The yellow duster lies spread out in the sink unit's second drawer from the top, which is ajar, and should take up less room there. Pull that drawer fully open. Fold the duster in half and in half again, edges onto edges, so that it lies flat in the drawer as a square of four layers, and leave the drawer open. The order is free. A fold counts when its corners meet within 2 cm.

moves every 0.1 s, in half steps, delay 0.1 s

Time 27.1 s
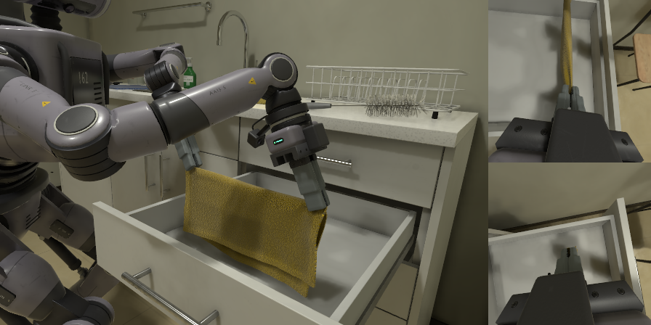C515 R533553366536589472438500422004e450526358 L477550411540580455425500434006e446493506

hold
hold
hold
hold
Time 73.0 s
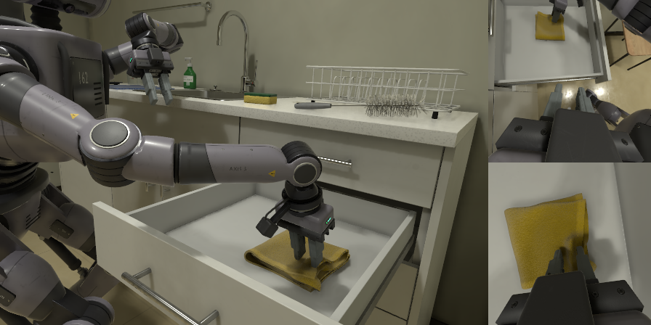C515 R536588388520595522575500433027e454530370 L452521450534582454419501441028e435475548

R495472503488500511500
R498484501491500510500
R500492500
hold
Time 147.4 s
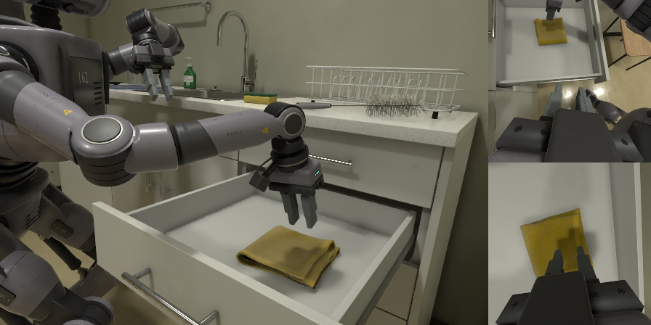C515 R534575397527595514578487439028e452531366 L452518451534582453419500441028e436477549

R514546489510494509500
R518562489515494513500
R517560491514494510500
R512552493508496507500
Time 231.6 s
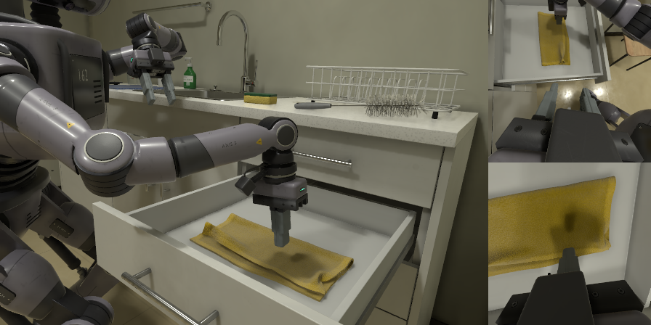C515 R518584395508599494579490439000e448540369 L452521450534582454420500441043e438480549

R422518560
R432524555
R446524542
R459522532501500502500
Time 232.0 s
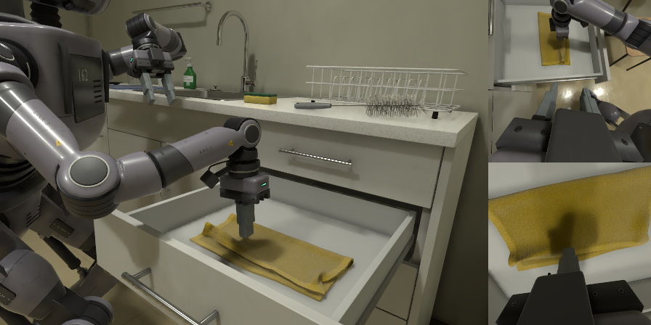C515 R503588407508600494579490440000e443547368 L452521451534582454420500441043e438480549

R476524518
R490528505
R498526499
R499520498
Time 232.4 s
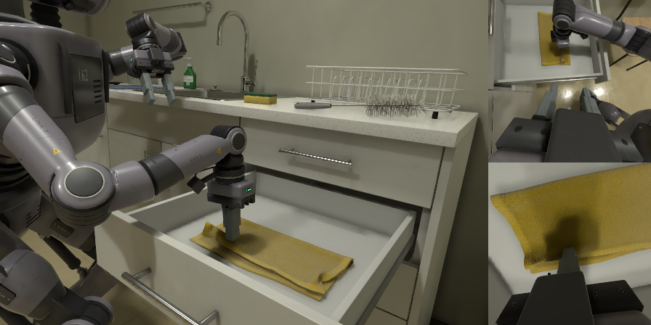C515 R498593411507600495579491440000e441550368 L452521451534582454420500441043e438480549

R499512498
R501504498
R500488500
R499474502
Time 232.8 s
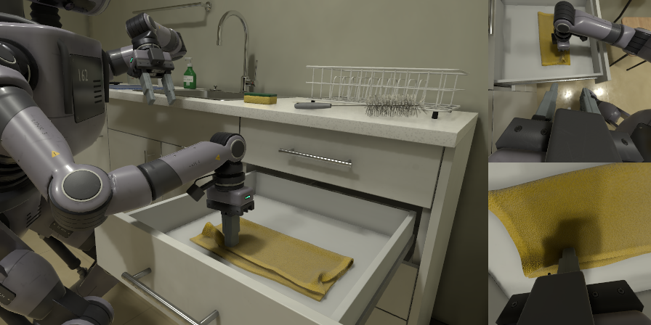C515 R498595410507600495579491440000e440550368 L452521451534582454420500441043e438480549

R488470513
R471476527
R474498524
R487524509
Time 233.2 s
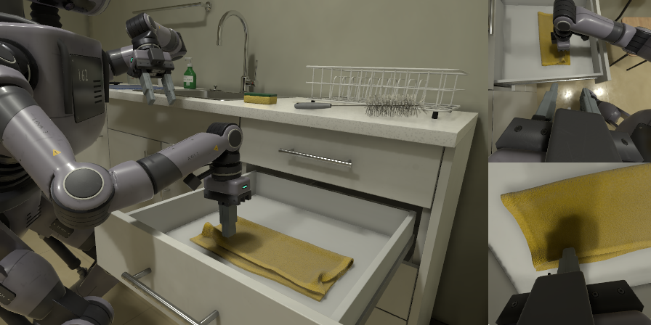C515 R494590414507600495579491440000e440551369 L452521451534582454420500441043e438480548

R496532499
R499524498
R501512498
R500504500
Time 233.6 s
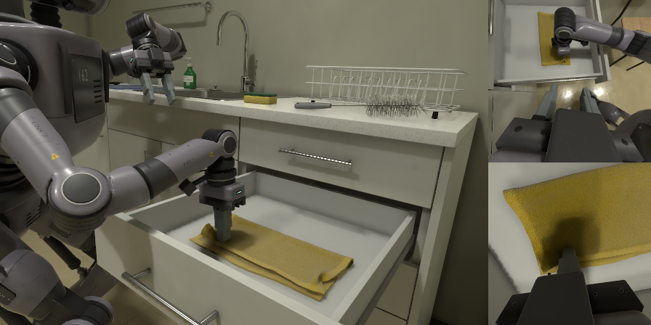C515 R493595414507600495579491440000e439552369 L452521451534582454420500441043e438480548

R498486499
R498468499
R502458499e514482494
R504456499e519474491
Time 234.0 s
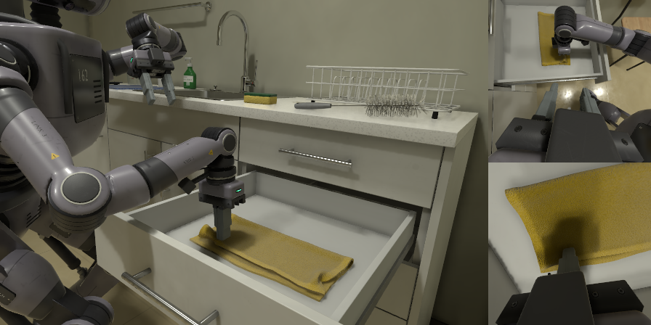C515 R493591414507600495579491440000e440550368 L452521450534582454420500441043e438480549

R502470499e514478494
hold
hold
hold
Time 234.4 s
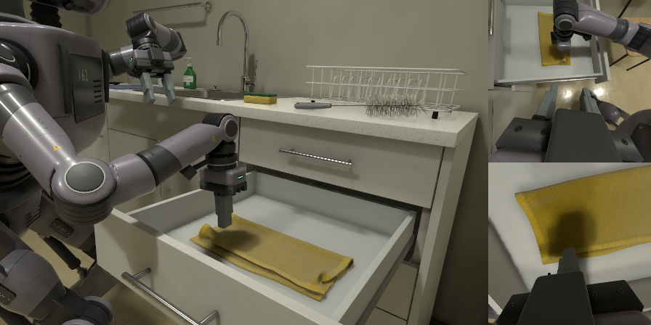C515 R494586414507600495579491439000e442548367 L452521451534582454420500441043e438480549

R489508509e501498496
R480514517500502500500e500496494
R478516519e497500497
R480520513
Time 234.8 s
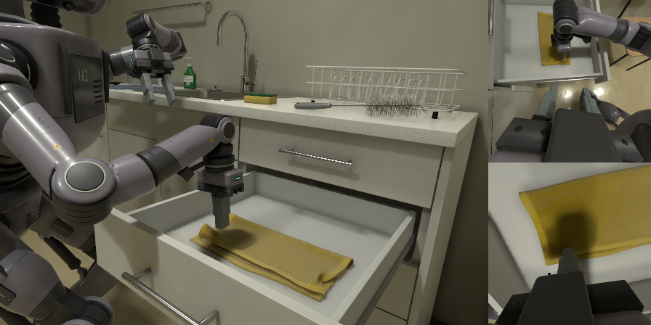C515 R491588416507600495579491439000e442547366 L452521451534582454420500441043e438480549

R486528506
R494530500
R497528497
R499520498
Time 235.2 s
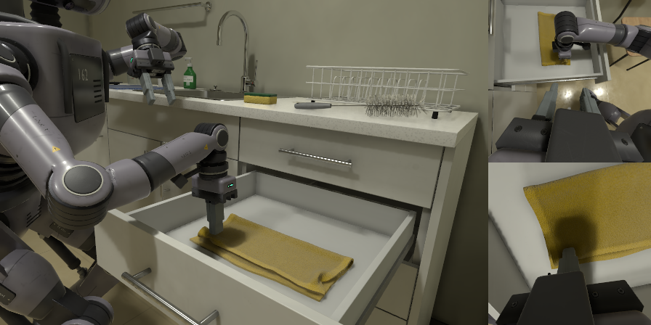C515 R488593417507600495579491439000e440550366 L452521451534582454420500441043e438480549

R499510498
R501502498
R500486500
R498472501
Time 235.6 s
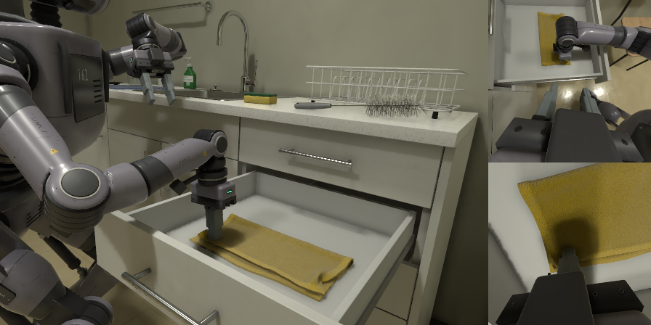C515 R488595417507600495579491439000e440550366 L452521451534582454420500441043e438480549

R483468514
R472480523e506494500
R476504518e506490495
R491528503e498496491
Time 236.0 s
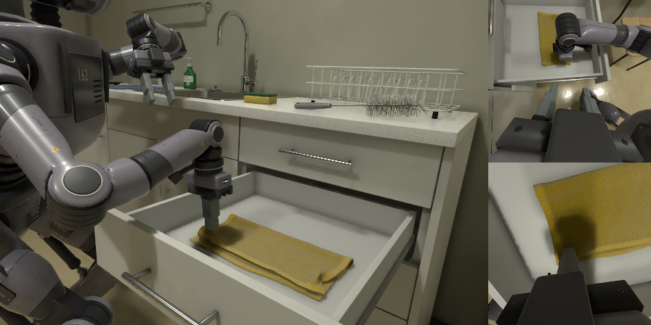C515 R484590420507600495579491439000e441548365 L452521451534582454420500441043e438480549

R497530497
R497522497
R499512498
R498502499
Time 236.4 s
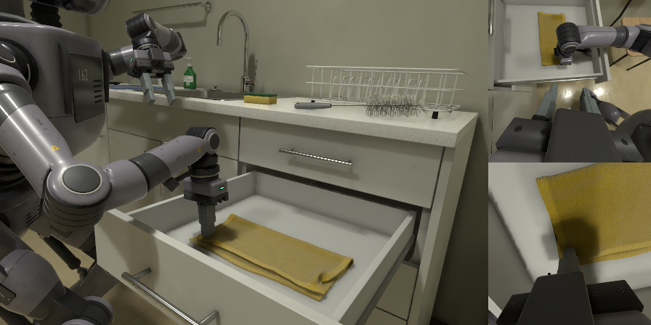C515 R484595420507600495579491439000e440549365 L452521451534582454420500441043e438480549

R498484499
R500464500498500499500
R508454502497500497500
R512454503495500494500e522476504
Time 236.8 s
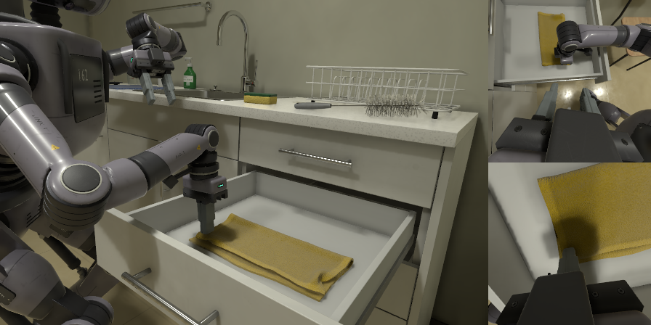C515 R484590420507600494579491439000e442547365 L452521450534582454420500441043e438480549

R510470503497500495500e516480501
hold
hold
hold
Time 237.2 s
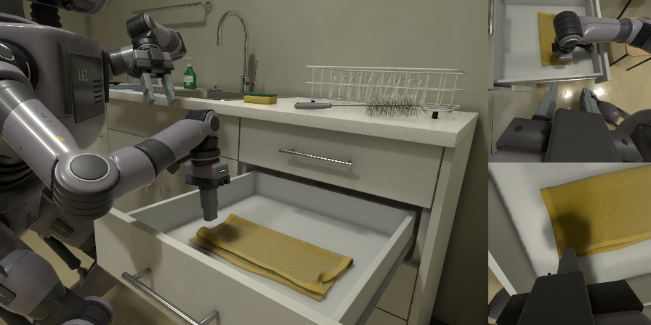C515 R485585420510599493578488439000e444544365 L452521450534582454420500441043e438480549

R508504507513500498525
R517510513524498497500
R521518514531498494500
R521524514531498494500
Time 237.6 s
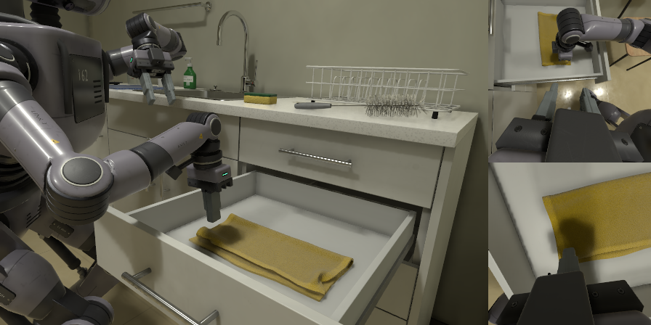C515 R488587423512599507579494438000e441546362 L452521451534582454420500441043e438480549

R516528509524498495500
R511528505516498494500
R504524501509500497500
R500518500
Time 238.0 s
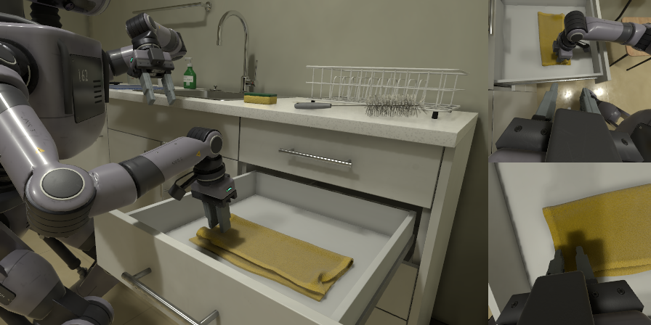C515 R491593424516597520579500439025e436549359 L452521450534582454420500441043e438480549

R499512502
R499510502
R500506500
R500504500
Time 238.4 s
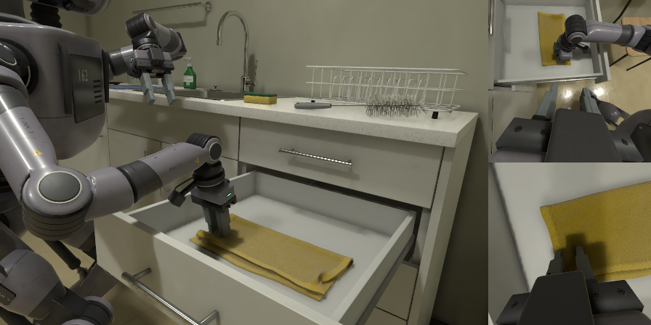C515 R490595424516597520579500438025e436550359 L452521451534582454420500441043e438480549

R500504500
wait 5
R500500500
hold
hold
hold
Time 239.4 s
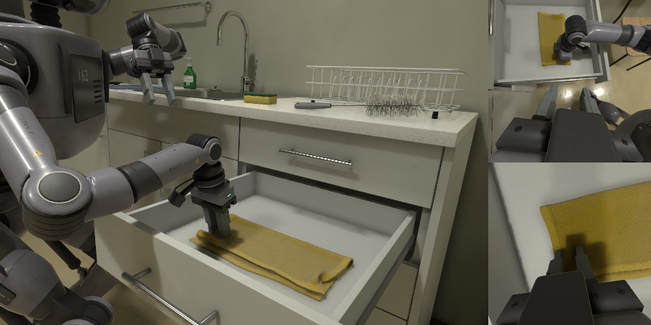C515 R490595424516597520579500439025e436550359 L452521451534582454420500441043e438480549

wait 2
R500502500500500500490
R500502500500500500490
R500502500500500500490
hold
R500502500500500500492
R500502500500500500492
R500502500500500500492
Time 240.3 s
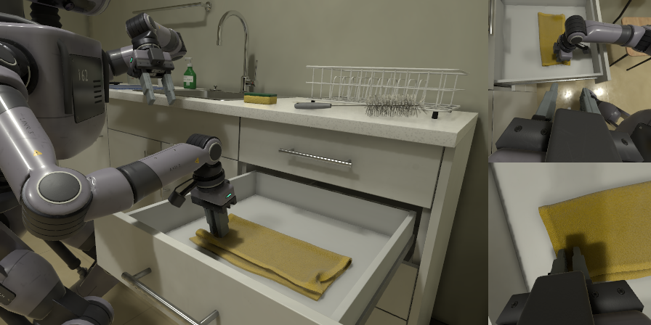C515 R490595424516597520579500438015e436550359 L452521451534582454420500441043e438480549

hold
R500502500500500500495
hold
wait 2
R500500500500500500490
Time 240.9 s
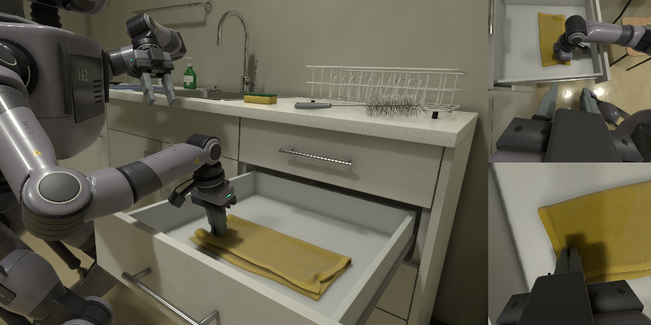C515 R490595424516597520579500438004e436550359 L452521451534582454420500441043e438480549

hold
hold
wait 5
R501498502498500501500
R503488503494498505500
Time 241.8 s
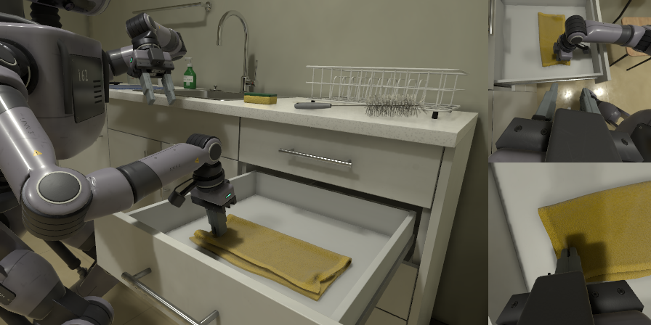C515 R490595424516597520579500438004e436549360 L452521451534582454420500441043e438480549

R504480501490498507500
R504474499483500509500
R504474499480502511500
R505476497481502509500
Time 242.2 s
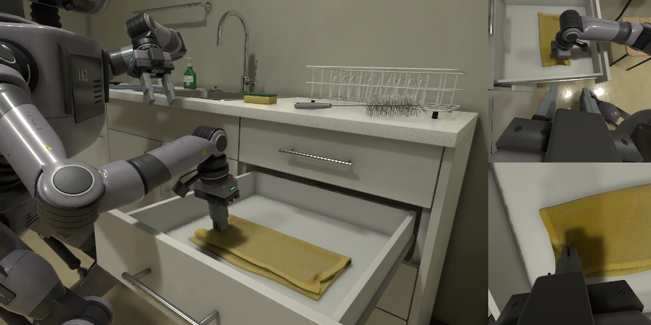C515 R491591424510599511579499439004e442546365 L452521450534582454420500441043e438480548

R503484497486500506500
R501492498
hold
hold
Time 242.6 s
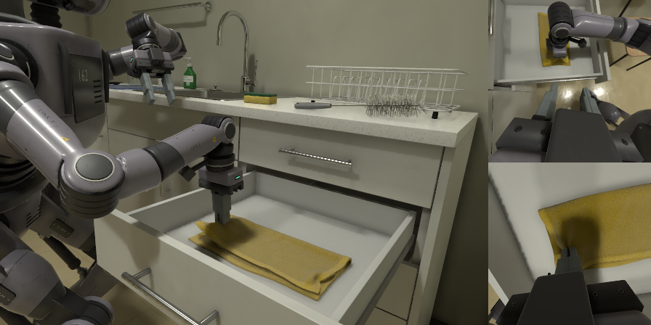C515 R492588423506600503579497439003e445545367 L452521450534582454420500441043e438480548

R500500500
R500500500498500499522
hold
R500500500500500500500
hold
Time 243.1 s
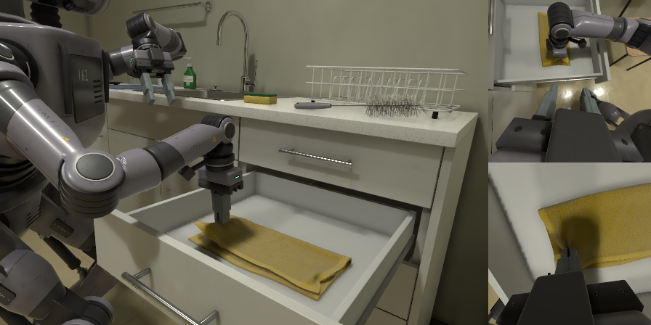C515 R492588423506600502579496439003e445545368 L452521451534582454420500441043e438480548

hold
hold
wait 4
R504490495
R510472488
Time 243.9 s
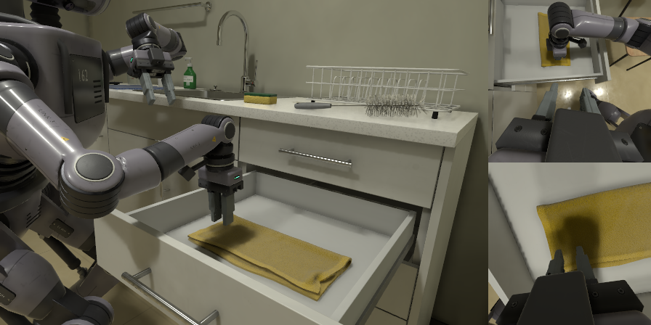C515 R492587423506600502579496439025e445544367 L452521450534582454420500441043e438480548

R524462474501500498500
R544466457504502495500
R556474445506502493500
R561482443506500493500
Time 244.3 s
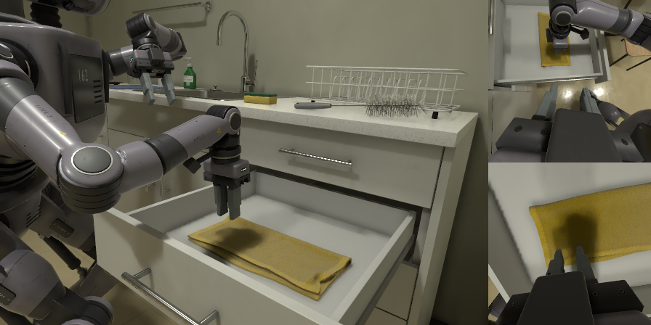C515 R500580415509599504578496438025e446540364 L452521450534582454420500441043e438480549

R563490441509498492500
R564496440511498491500
R561498441511498491500
R563500441513500491500
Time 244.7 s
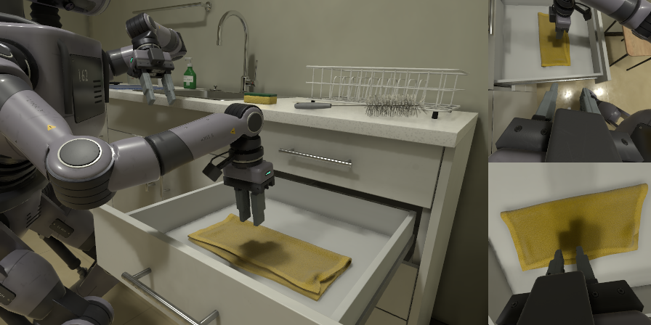C515 R512579403514598511579495439025e445537359 L452521450534582454420500441043e438480549

R562504445515498490500
R561508441515498490500
R558512444515498490500
R557516448517496491500
